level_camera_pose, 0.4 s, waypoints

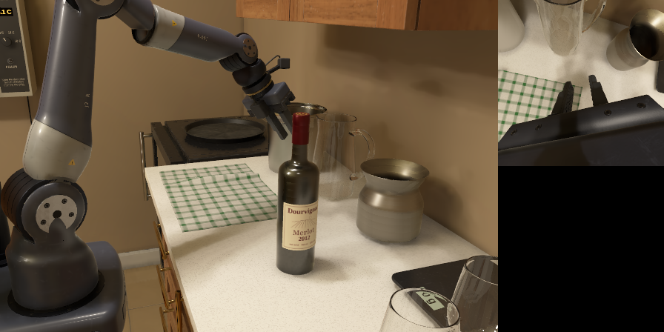R 95 279 1029, 53 83 15, 67 -30 -68, 30. Camera 480, 0 33 94, 100 -1 0
R524570507553583515567470432030

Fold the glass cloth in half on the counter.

R495581531531593520580486442030
